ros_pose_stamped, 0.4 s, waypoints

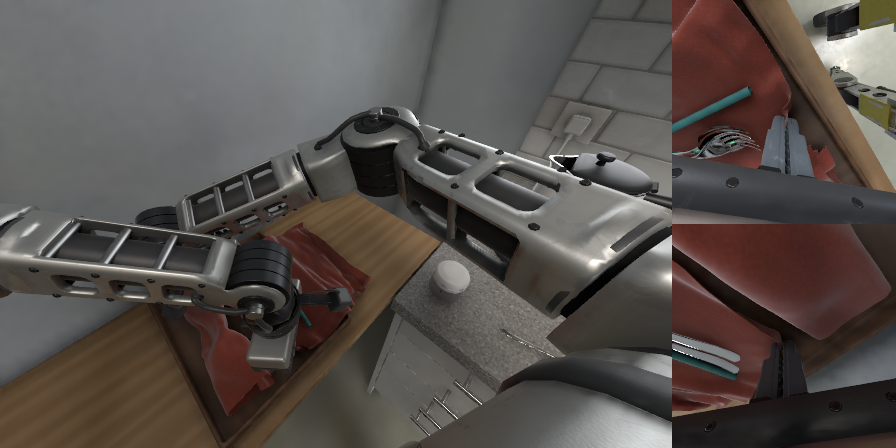R 470 67 21, 36 -11 -93, 28 96 0, 2. L 279 -13 18, 0 0 -100, -91 42 0, 2. Base. Head -22 45. Camera 114 -30 448, 66 -27 -71, -37 -93 0
right_pose: {position: {x: 0.4700, y: 0.0667, z: 0.0208}, orientation: {x: 0.140, y: 0.971, z: -0.027, w: 0.191}}
right_gripper: {position: 0.0018}
left_pose: {position: {x: 0.2790, y: -0.0126, z: 0.0180}, orientation: {x: -0.539, y: 0.842, z: -0.001, w: 0.002}}
left_gripper: {position: 0.0018}
base: {forward: 0.0000, left: 0.0000, turn_left: 0.000}
head: {pan: -0.384, tilt: 0.785}

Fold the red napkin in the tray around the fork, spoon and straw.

right_pose: {position: {x: 0.4705, y: 0.0654, z: 0.0168}, orientation: {x: 0.141, y: 0.971, z: -0.029, w: 0.189}}
right_gripper: {position: 0.0000}
left_pose: {position: {x: 0.2796, y: -0.0126, z: 0.0150}, orientation: {x: -0.539, y: 0.842, z: 0.000, w: 0.001}}
left_gripper: {position: 0.0000}
head: {pan: -0.383, tilt: 0.785}
